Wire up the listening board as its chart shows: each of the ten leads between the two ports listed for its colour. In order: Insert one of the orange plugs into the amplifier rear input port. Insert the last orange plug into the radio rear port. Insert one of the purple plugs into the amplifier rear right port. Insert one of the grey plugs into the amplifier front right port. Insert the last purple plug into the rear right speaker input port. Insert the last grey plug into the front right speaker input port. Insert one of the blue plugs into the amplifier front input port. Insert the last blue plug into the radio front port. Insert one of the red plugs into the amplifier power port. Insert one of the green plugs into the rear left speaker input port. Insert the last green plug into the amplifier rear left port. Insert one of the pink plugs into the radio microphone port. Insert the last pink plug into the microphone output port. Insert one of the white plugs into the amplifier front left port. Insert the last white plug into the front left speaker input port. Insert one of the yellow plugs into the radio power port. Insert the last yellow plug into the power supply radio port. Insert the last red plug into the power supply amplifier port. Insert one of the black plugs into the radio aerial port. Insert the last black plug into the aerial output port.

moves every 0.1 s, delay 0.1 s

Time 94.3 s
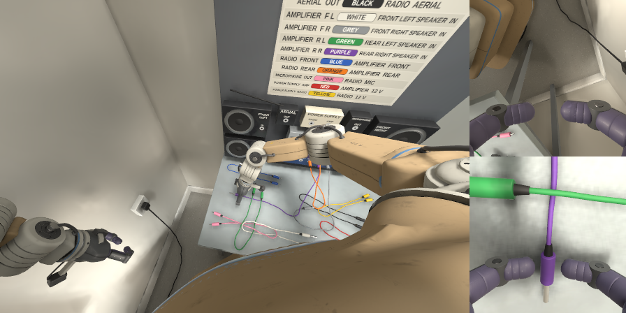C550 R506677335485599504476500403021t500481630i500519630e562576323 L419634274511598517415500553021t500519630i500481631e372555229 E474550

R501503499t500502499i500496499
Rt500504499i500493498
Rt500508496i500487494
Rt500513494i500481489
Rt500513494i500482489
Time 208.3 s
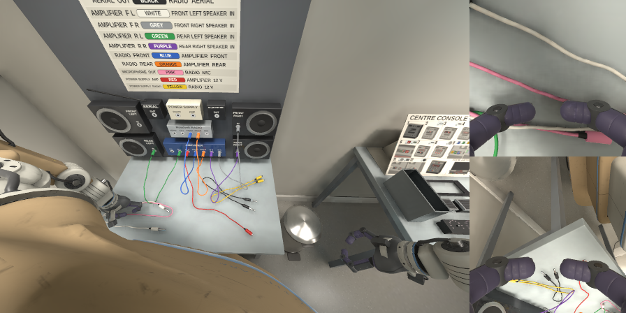C550 R582635274467590529434500425020t500481630i500518631e635551213 L389670311497600506408500460020t500519630i500482631e375546298 E526550

L491511507
L492513504t500495500i500505500
L495512501t500497500i500505500
L497510499t500498500i500505500
L501507498t500497500i500505500
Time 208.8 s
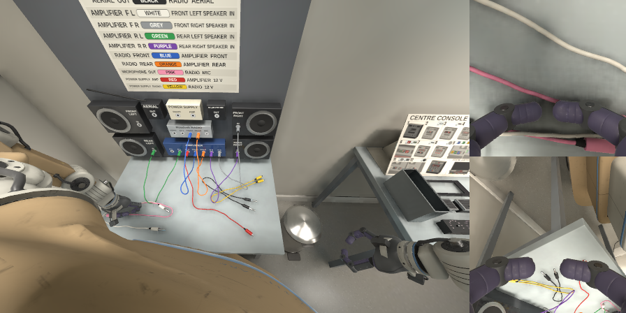C550 R582635274467590529434500425020t500481630i500518631e635551212 L386677314497600506408500461006t500512630i500489631e378551301 E526550

L508503498501501500500t500497500i500505500
L519501497500502500500t500502501i500505500
L532501494500504500500i500505500
L541501493500507499500i500506499
L543501492500507499500i500506499
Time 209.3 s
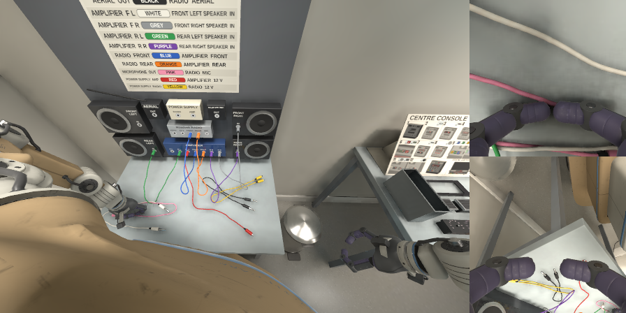C550 R582635274467590529434500425020t500481630i500518631e635551213 L394677312497600507406499465002t500513629i500495631e379553303 E526550

L541501492500506499500t500494498i500508494
L533501493500505499500t500487494i500516487
L524500495500503499500t500482490i500521481
L515492497t500485492i500519485
L505483498500499500500i500519485
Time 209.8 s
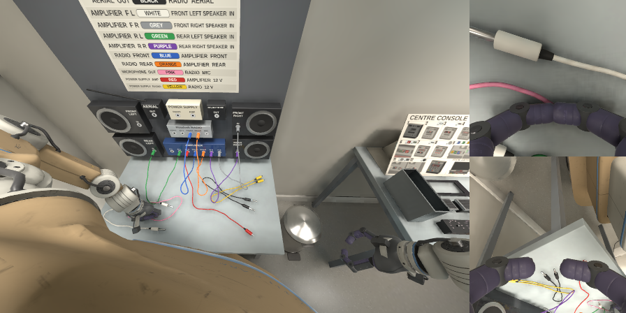C550 R582635274467590529434500425020t500481630i500518631e635551212 L410677309498600507404500473000t500510628i500500628e383557306 E526550

L493477499501488500500t500492495i500511490
L485475500501476500500t500502500i500496498
L477480501500468500500t500509503i500484502
L472487501500465501500t500510503i500484502
L470493501500465501500t500507501i500487502
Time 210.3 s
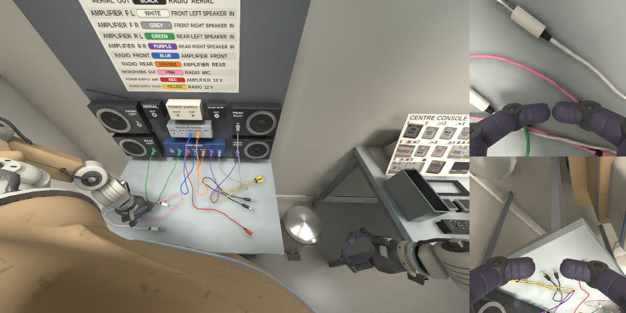C550 R582635274467590529434500425020t500481630i500518631e635551212 L403667310495600506421500439007t500515630i500491629e377549301 E526550

L473496501501467500500
L480500500501472500500
L488503499500480501500
L494502499500489501500
hold
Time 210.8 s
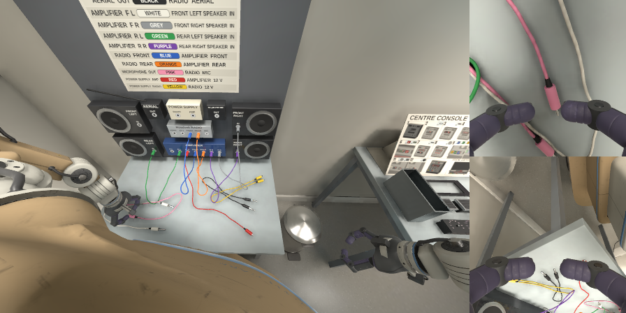C550 R582635274467590529434500425020t500481630i500518631e635551213 L392667310491600503460500408021t500519630i500481630e375546298 E526550

hold
L498511499500490500500
L495522498500480501500
L496522498500486501500e512517513
L499518499501495500500t500499500
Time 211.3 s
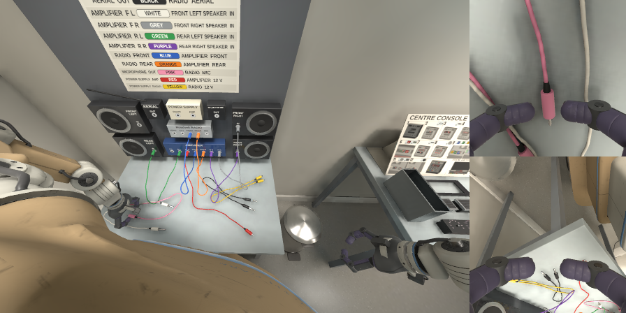C550 R582635274467590529434500425020t500481630i500518631e635551212 L390673310490599501478499402021t500519630i500481630e377550301 E526550

L500512500t500497499i500504498
L500507498t500495500i500505500
hold
L500501500i500503502
Lt500498501i500504501
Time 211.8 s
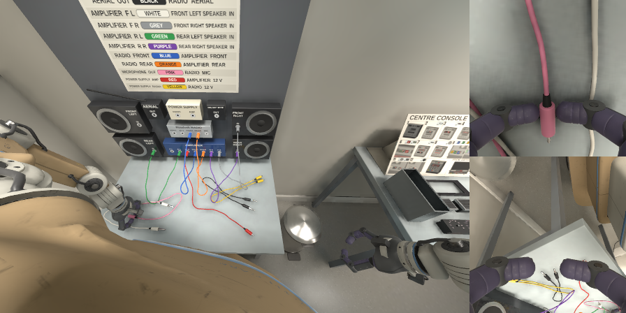C550 R582635274467590529434500425020t500481630i500518631e635551213 L390678310490599502480500402013t500515629i500486629e380554304 E526550

Lt500498501
L500502500t500501501i500500501
Lt500495498i500509496
Lt500489494i500518490
Lt500485491i500522485
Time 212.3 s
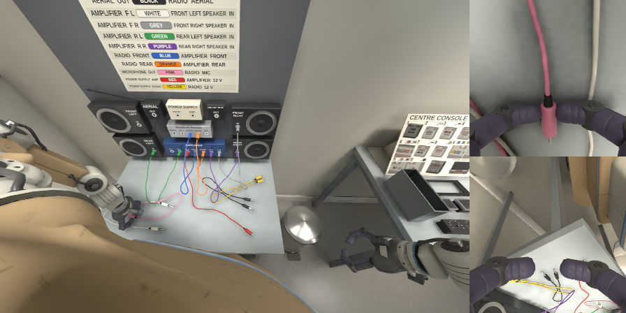C550 R582635274467590529434500425020t500481630i500518631e635551213 L390678310490599502480500402008t500514628i500489629e380554304 E526550

Li500521486
L500500500t500486492i500521486
L501496500i500521487
L501489500
L500478499
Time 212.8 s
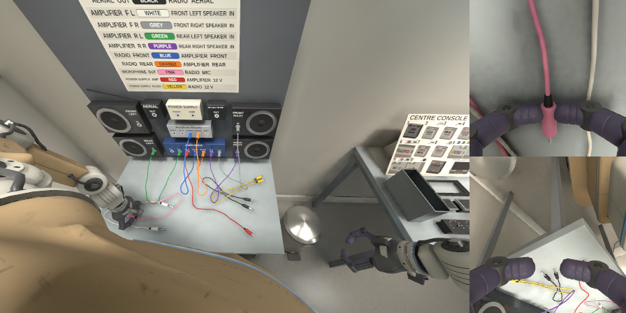C550 R582634274467590529434500425020t500481630i500518631e635551212 L390677310490600502480500402006t500512628i500490629e380554304 E526550

L499472498
L500481499
L501493499
hold
hold
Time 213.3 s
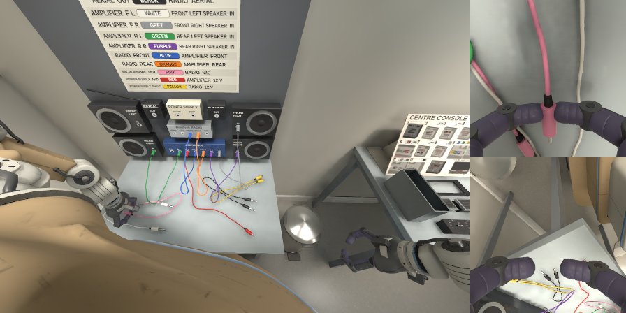C550 R582634274467590529434500425020t500481630i500518631e635551213 L390669310490599502480500402006t500512628i500490629e376547300 E526550

L511495497500508500500
L524490494500517500500
L537487491500526500500
L547485490499533500500
L550486491499536499500
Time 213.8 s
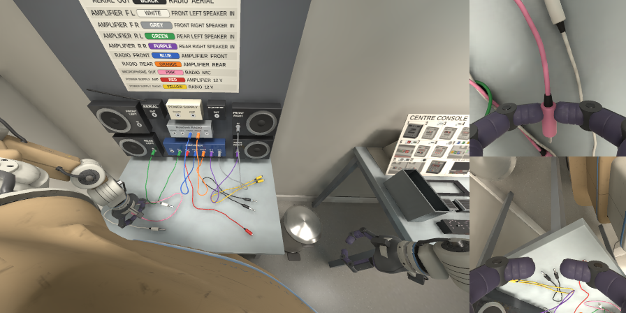C550 R582634274467590529434500425020t500481630i500518631e635551213 L403665307491600505451500413006t500512628i500490629e377547301 E526550

L549488494498536498500
L549490495497537497500e521511523
L547492497496536497500e526512526
L548493499495537498500
L549494498496537499500
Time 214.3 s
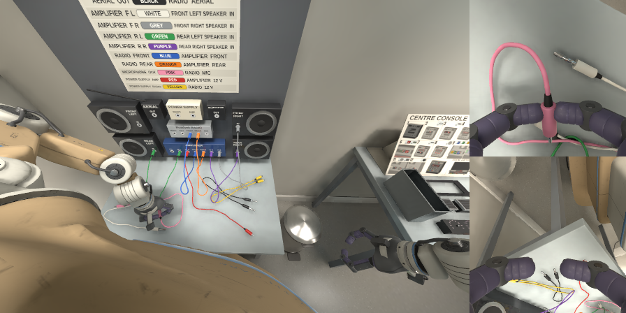C550 R582635274467590529434500425020t500481630i500518631e635551213 L430660305499600503406500465006t500512628i500490629e386553311 E526550

L549494498498536500500
L552493497499537501500
L551492497500536501500
L551491496500535500500e562504522
L552488495500535500500
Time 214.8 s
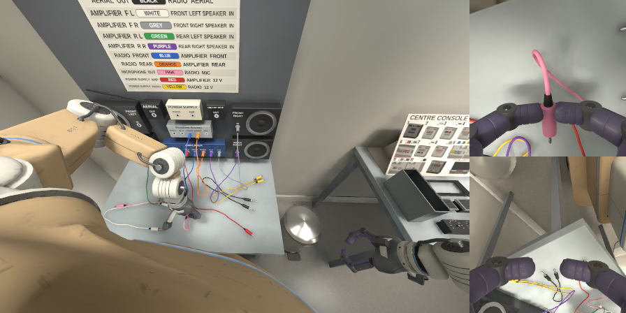C550 R582635274467590529434500425020t500481630i500518631e634551212 L457656304500600500406500534006t500512628i500490629e412561326 E526550

L554485495500535500500
L555483494500532500500e566487507
L556480494501530499500e565479503
L553477494502527497500e554475499
L552474494503525494500e546471496
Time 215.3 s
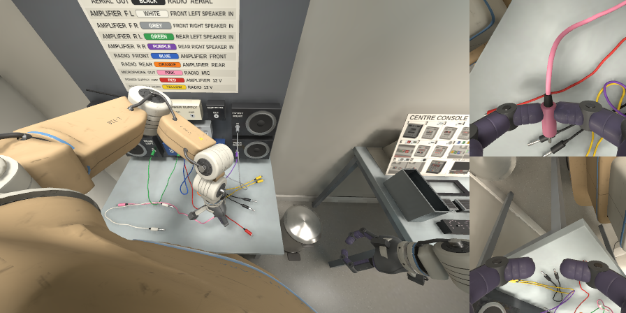C550 R581635274467590529434500425020t500481630i500518631e634551212 L488648302501600501444500583006t500512628i500490629e447556332 E526550

L550473494503522492500e535473495
L551471495503520491500
L551470496503517490500t500486492i500522485
L550471496502514490500
L551472497502512490500
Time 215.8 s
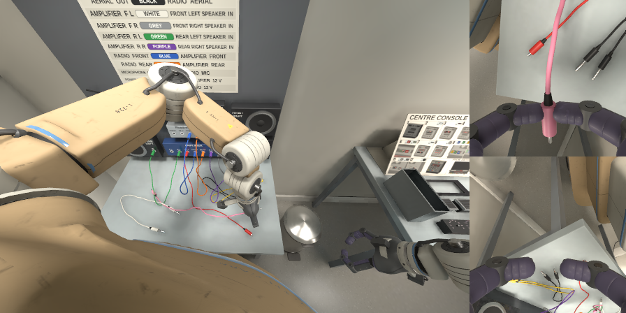C550 R581635274467590529434500425020t500481630i500518631e634551212 L517633299517598504479500598006t500512628i500490629e467543329 E526550

L549473498502510490500
L545475498501508490500
L540477498501506490500
L530483498500503492500
L520488499500501494500
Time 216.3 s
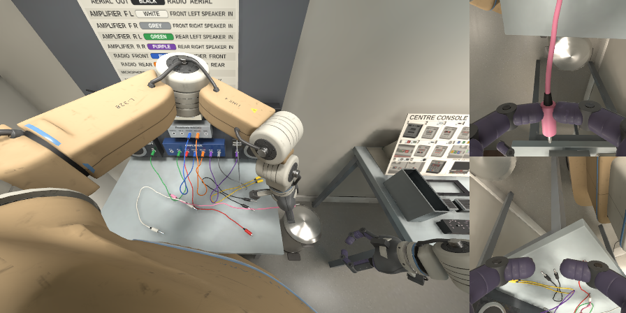C550 R581635274467590529434500425020t500481630i500518631e634551212 L542620298534594502495500600006t500512629i500490629e475537324 E526550

L510493500
hold
hold
hold
hold
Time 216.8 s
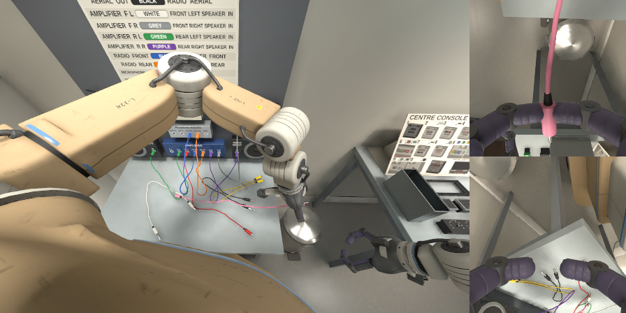C550 R581635274467590529434500425020t500481630i500518631e634551212 L547618298538593502495500600006t500512629i500490629e477536324 E526550

hold
L497499499
hold
hold
hold
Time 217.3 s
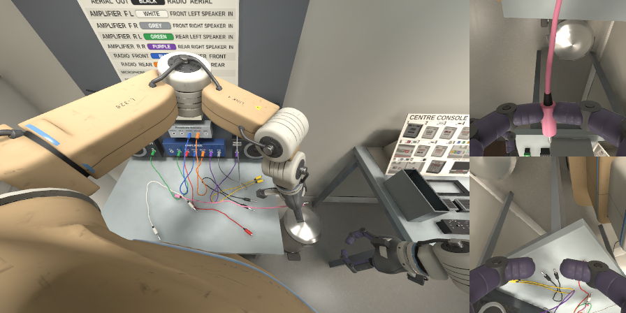C550 R581635274467590529434500425020t500481630i500518631e634551212 L546618298538593502495500600006t500512629i500490629e476537324 E526550

hold
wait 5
L491490499500500502500
L482480499500500505500e497480501
L473469498500500508500
L468461497499499510500
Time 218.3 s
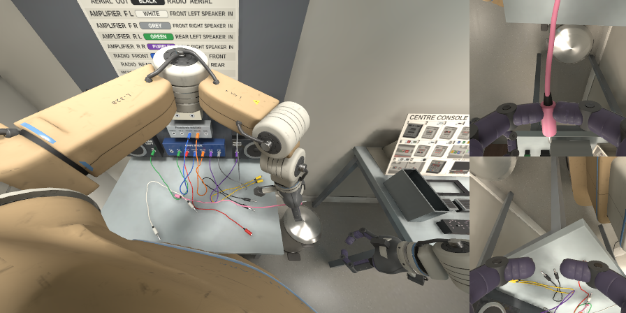C550 R581635274467590529434500425020t500481630i500518631e634551212 L543614298535594502495500600006t500512629i500490629e475533324 E526550

L466458497499498510500e490454496
L466458497499497510500e488445490
L467456496499497511500e487449487
L469454496499496511500e485453484
L473452496498495511500e485457482
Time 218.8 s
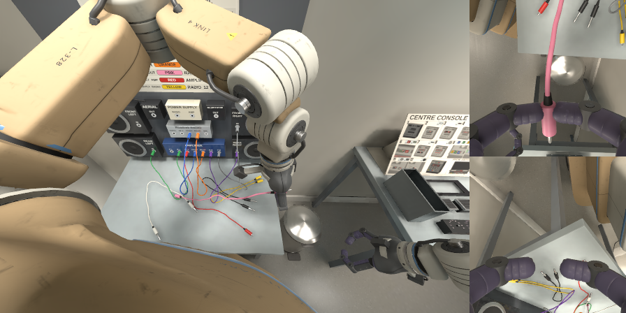C550 R581635274467590529434500425020t500481630i500518631e634551212 L525592297518598502491499600006t500512629i500490629e469508321 E526550

L476451496498494511500e485458478
L480449496498492510500e486457472
L485448496498490508500e488462469
L490450497498488507500e491467467
L493457498498488506500e496474468
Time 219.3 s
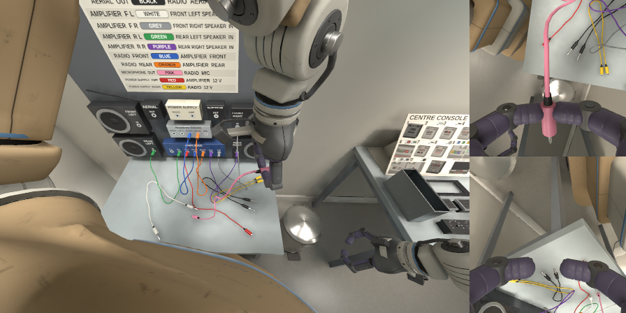C550 R581635274467590529434500425020t500481630i500518631e634551212 L514566295501600501477499597006t500512629i500490629e460485308 E526550

L496466498498490504500e500483475
L497477498499493502500
L497488499
L498496500500499501500
L498499499
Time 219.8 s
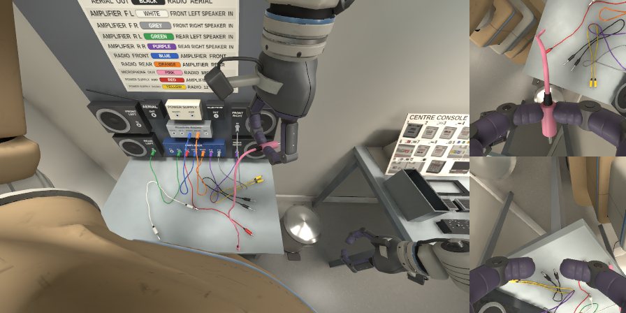C550 R581635274467590529434500425020t500481630i500518631e634551213 L512550295496600498463500593006t500512629i500490629e458476298 E526550

L498499499
hold
hold
hold
hold
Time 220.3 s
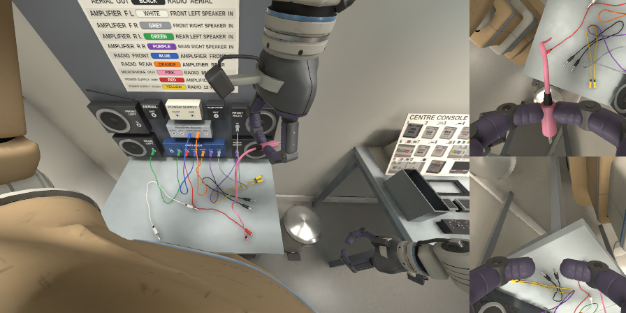C550 R581635274467590529434500425020t500481630i500518631e634551213 L512550295495600498462500593006t500512629i500490629e458476297 E526550

hold
hold
hold
hold
hold
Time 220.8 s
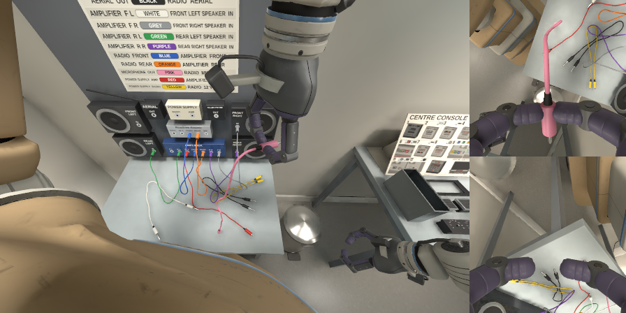C550 R581635274467590529434500425020t500481630i500518631e634551213 L512550295495600498462500593006t500512629i500490629e458476297 E526550

hold
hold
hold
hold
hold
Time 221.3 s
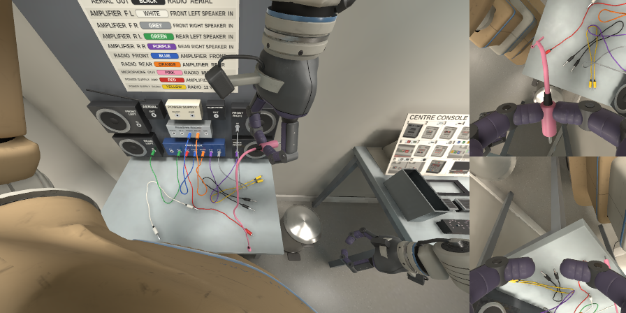C550 R581635274467590529434500425020t500481630i500518631e634551213 L512550295495600498462500593006t500512629i500490629e458476297 E526550

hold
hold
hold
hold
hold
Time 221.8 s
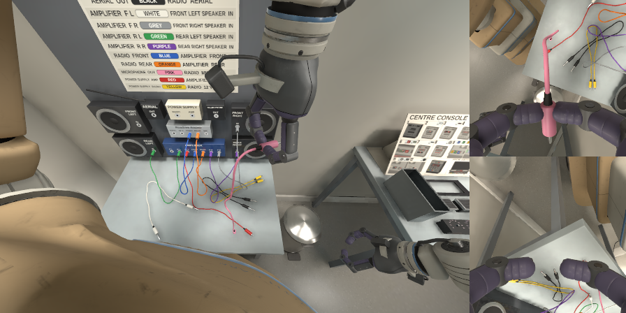C550 R581635274467590529434500425020t500481630i500518631e634551213 L512550295495600498462500593006t500512629i500490629e458476297 E526550

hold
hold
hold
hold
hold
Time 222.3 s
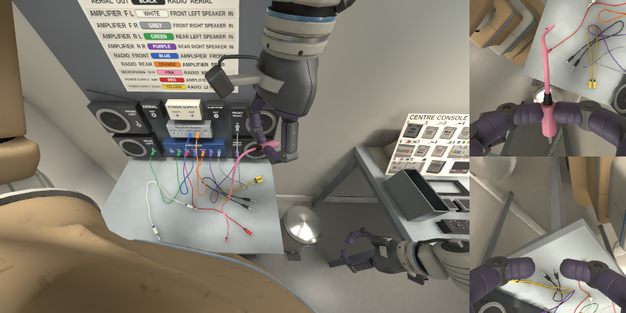C550 R581635274467590529434500425020t500481630i500518631e634551213 L512550295495600498462500593006t500512629i500490629e458476297 E526550

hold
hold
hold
Li500523483
hold
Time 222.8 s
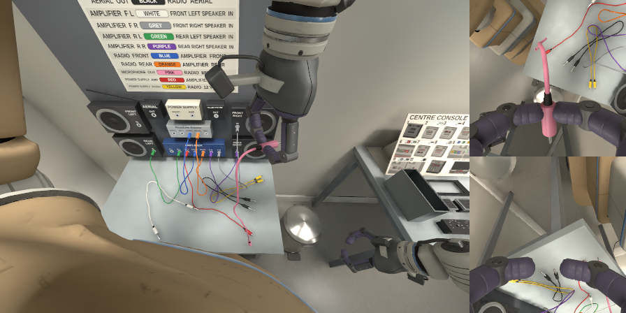C550 R581635274467590529434500425020t500481630i500518631e634551213 L512550295495600498462500593006t500512629i500490629e458476297 E526550

hold
hold
hold
hold
hold
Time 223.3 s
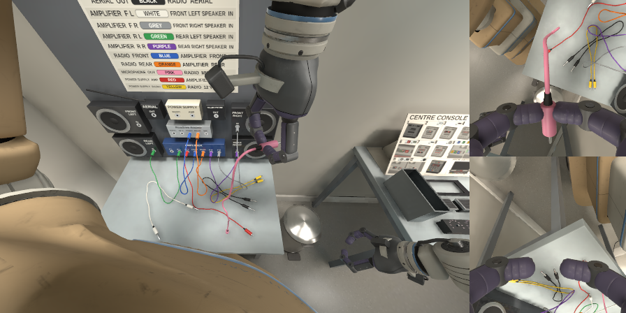C550 R581635274467590529434500425020t500481630i500518631e634551213 L512550295495600498462500593006t500512629i500490629e458476297 E526550

hold
hold
hold
hold
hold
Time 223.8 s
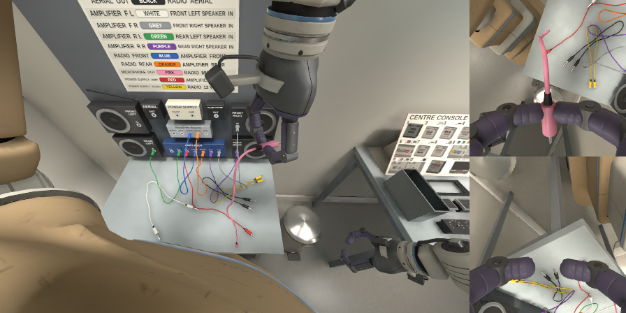C550 R581635274467590529434500425020t500481630i500518631e634551213 L512550295495600498462500593006t500512629i500490629e458476297 E526550

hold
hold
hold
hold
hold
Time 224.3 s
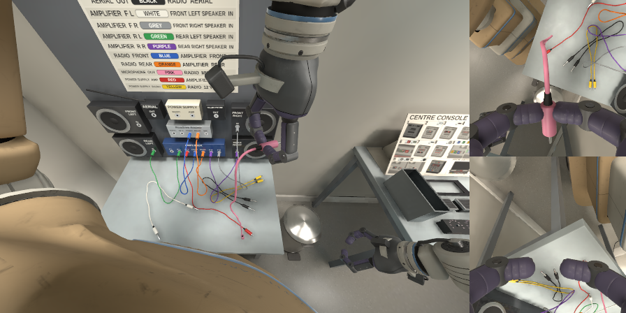C550 R581635274467590529434500425020t500481630i500518631e634551213 L512550295495600498462500593006t500512629i500490629e458476297 E526550

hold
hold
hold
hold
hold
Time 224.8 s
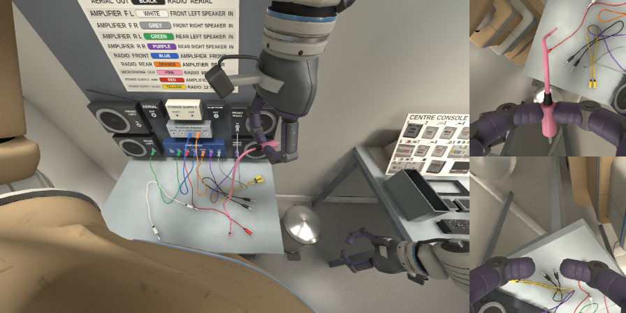C550 R581635274467590529434500425020t500481630i500518631e634551213 L512550295495600498462500593006t500512629i500490629e458476297 E526550

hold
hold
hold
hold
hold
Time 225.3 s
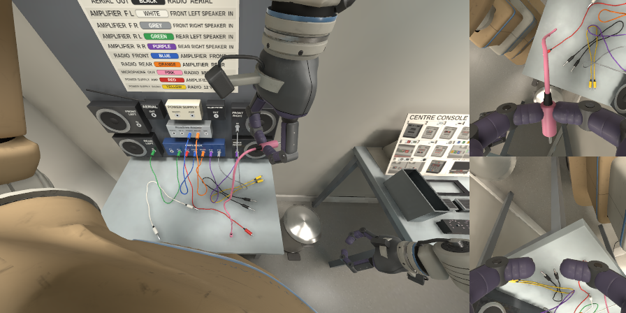C550 R581635274467590529434500425020t500481630i500518631e634551213 L512550295495600498462500593006t500512629i500490629e458476297 E526550

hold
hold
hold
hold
L487501504500497500500e489498503
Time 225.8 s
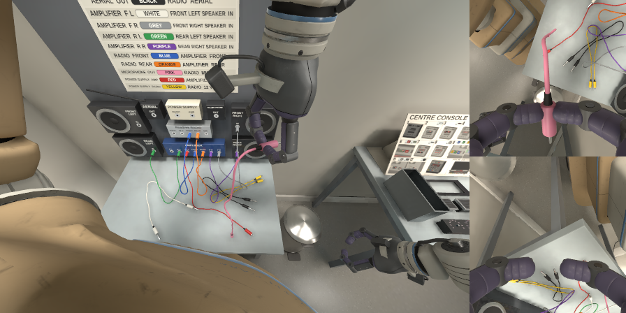C550 R581635274467590529434500425020t500481630i500518631e634551213 L512550295495600498462500593006t500512629i500490629e458476297 E526550

L474505509500494500500e476498509
L462511515500490499500e466504519
L455517520500485499500e460510526
L454523524500481499500e460516527
L458527526501480500500e465519524
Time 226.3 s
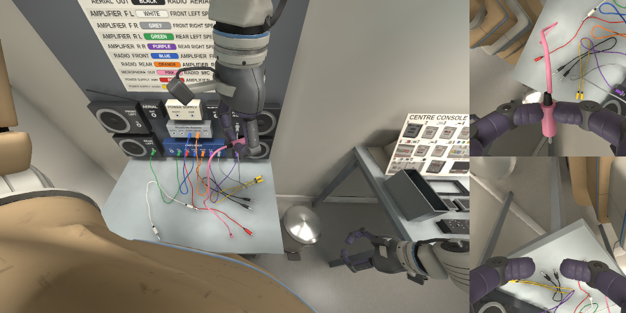C550 R581635274467590529434500425020t500481630i500518631e634551213 L495557303497600497445500584006t500512629i500490629e439480308 E526550

L463532527502479500500e471521522
L468535528503478500500e477522520
L471537530504477502500e486522518
L475538532506476504500e496521517
L480538534507477505500e505520517
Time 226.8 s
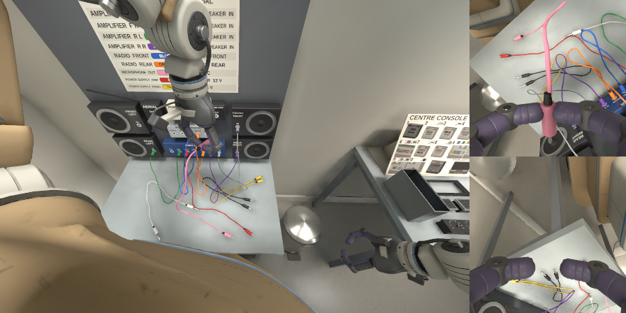C550 R582635274467590529434500425020t500481630i500518631e634551212 L479574317497600500418498558006t500512629i500490629e428489317 E526550

L483539536507479506500e511521517
L486538538507481506500
L489536540507483507500
L491534542507484508500
L494534543506486509500
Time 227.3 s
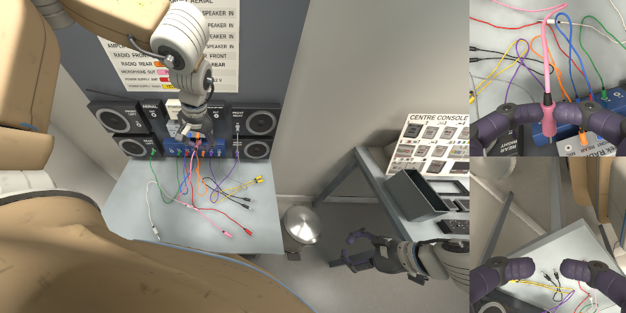C550 R581634274467590529434500425020t500481630i500518631e634551212 L469597340482598507404481518006t500512629i500490629e437505328 E526550

L497534543505490507500
L498535543504493505500
L499533538503497503500
L500530533
L501523525502502499500
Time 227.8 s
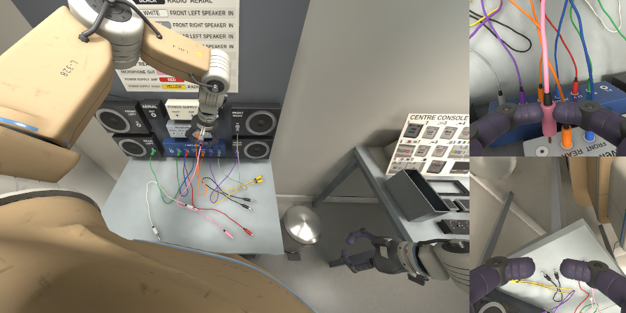C550 R581634273467590529434500425020t500481630i500518631e634551212 L467617362470595508405470503006t500512629i500490629e451521332 E526550

L501515516e508520502
L501506508e503515502
Le501508501
hold
hold
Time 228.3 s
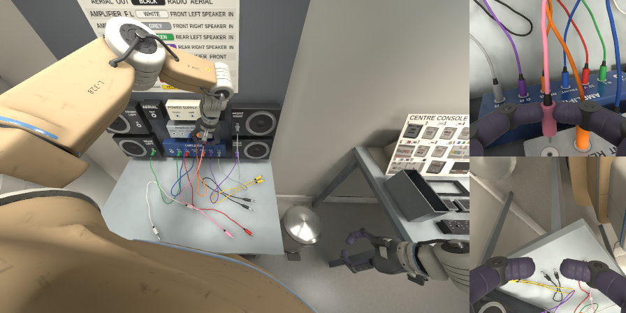C550 R581635273467590529434500425020t500481630i500518631e634551212 L467623369471595510405470504006t500512629i500490629e452528333 E526550

L500499499501500500500
hold
L499498500500500500500
L499498504498500500500
L500498508497500500500
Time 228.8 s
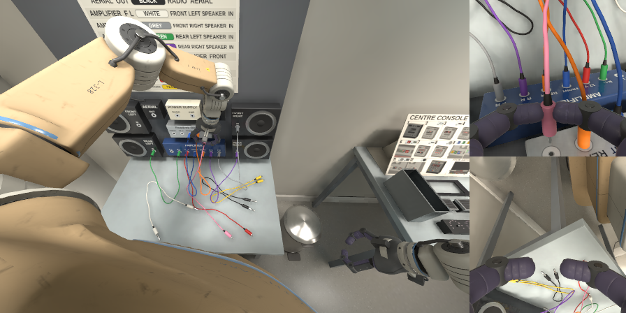C550 R581635273467590529434500425020t500481630i500518631e634551212 L467623369471595510405470504006t500512629i500490629e452527333 E526550

L500498509
L500498508
L499498507
L499498506
L499499507
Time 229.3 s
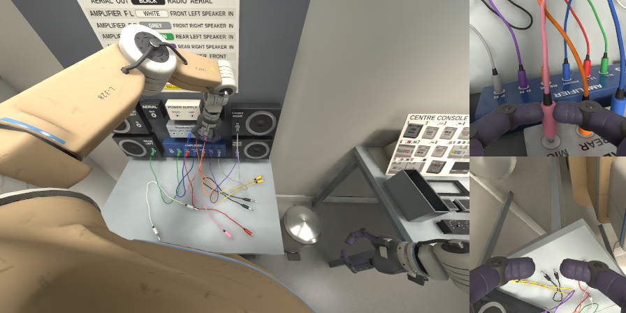C550 R581635273467590529434500425020t500481630i500518631e634551212 L468623374471595507405470504006t500512629i500490629e457530332 E526550

L499499508
L499499509
L499499509
L499499507
Lt500486491i500522485
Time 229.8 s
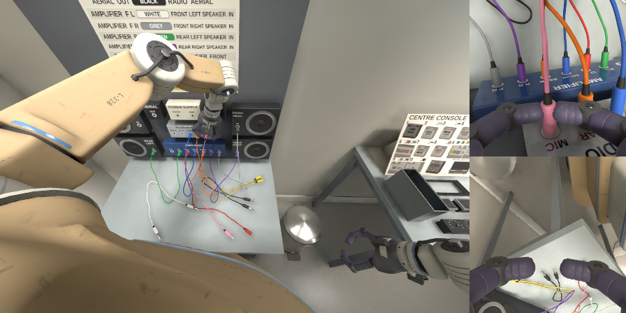C550 R581635274467590529434500425020t500481630i500518631e634551213 L468623377471595507405470504005t500512629i500490629e461533332 E526550

hold
hold
L499499502t500487492i500520486
L499499499t500494497i500510495
L499499499t500501500i500501500
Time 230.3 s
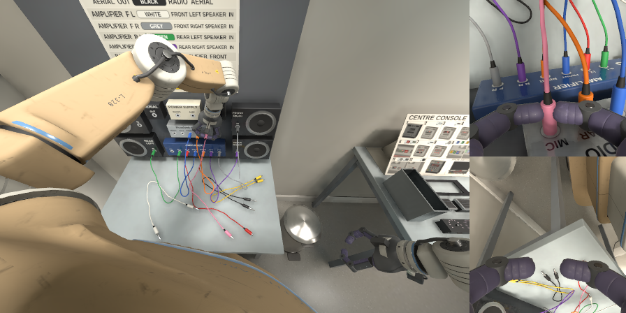C550 R581635274467590529434500425020t500481630i500518631e634551214 L468623378471595508405470504006t500512629i500490629e461533332 E526550

L499498498t500502500i500498500
L500493490t500503500i500496500
L502487479500501500500t500499499i500499499
L505483466500509499500t500503500i500495500
L508482457500519497500
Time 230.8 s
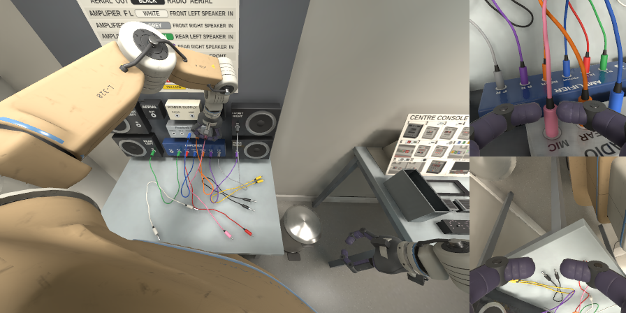C551 R581635273467590529434500425020t500481630i500518631e634551212 L469620372471595508405470505012t500515629i500487629e456528332 E526550

L511486450499526496500t500504501i500495501
L513492445498531496500
L515499444498534496500
L515505447497535496500
L514510447496536496500
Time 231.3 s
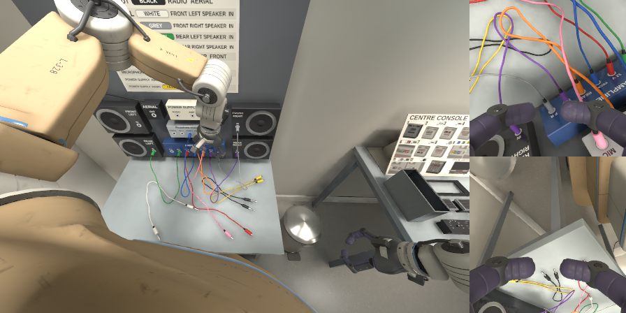C550 R581635273467590529434500425020t500481630i500518631e634551212 L476615346484597520417476551020t500519630i500482630e443517332 E526550

L513515450496536496500
L512519453496536496500
L511523455495536497500
L510526459495535498500
L509530461495536498500
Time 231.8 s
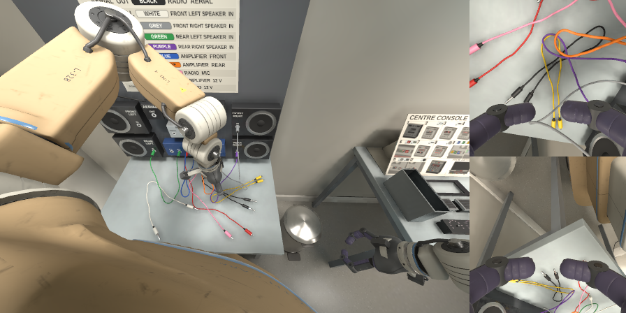C550 R581635274467590529434500425020t500481630i500518631e634551212 L484624320504598517468485594021t500519630i500482630e447524333 E526550

L508534465495536498500
L507538468495535499500e505537500
L505543471495535499500e505537497
L504547474495535500500e500545495
L502547480496531500500e497547492
